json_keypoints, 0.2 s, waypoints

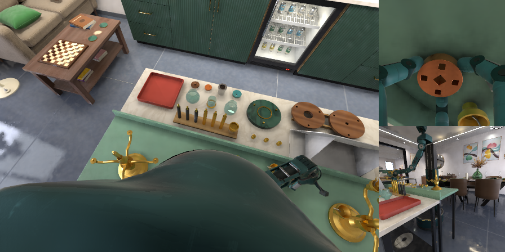R 369 -423 777, 2 -6 -100, -25 97 -6, 54, tips 0 -36 152, 28 16 152, -32 18 152. Base. Camera 92 17 1603, 44 13 -89, 28 -96 0
{"arm": {"points": [366.8, -415.6, 897.2, 378.1, -458.6, 779.8, 359.4, -387.5, 775.1], "thumb": [0.0, -36.4, 152.1], "index": [28.1, 16.2, 151.7], "middle": [-31.7, 18.3, 151.9]}, "base": [0.0, 0.0, 0.000]}

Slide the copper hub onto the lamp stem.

{"arm": {"points": [367.1, -417.1, 921.0, 376.8, -453.5, 803.3, 361.9, -396.9, 799.2], "thumb": [0.0, -19.7, 146.5], "index": [8.1, 4.8, 143.2], "middle": [-10.9, 7.0, 144.1]}}
